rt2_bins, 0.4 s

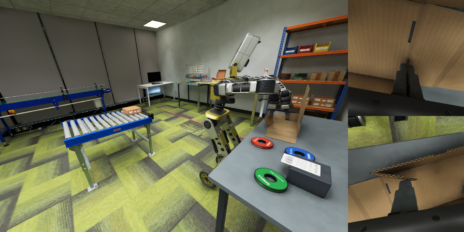R 354 47 879, 6 18 -98, -9 98 18, 0. L 435 246 829, 29 2 -96, -6 100 0, 2. Base. Camera 516 -1115 1282, -70 62 -36, 68 73 -6

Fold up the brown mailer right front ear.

0 163 87 140 160 123 124 255 128 128 128 128 128 128 255 128 128 128
